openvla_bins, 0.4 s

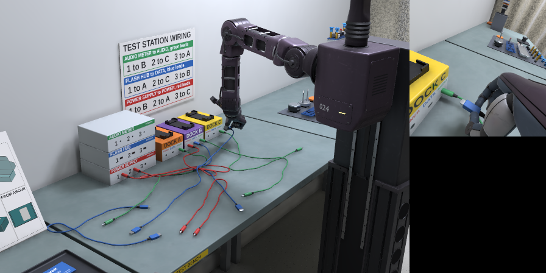R 99 -27 2069, -29 75 59, 68 -28 68, 3, tips 15 26 91, 16 47 91, 5 37 55, -8 36 49, -18 35 44. Base. Camera 1642, 1 -93 -37

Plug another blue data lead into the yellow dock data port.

115 146 146 129 122 127 0 127 129 128 128 128 128 128 128 128 128 128 128 128 128 128 128 128 128
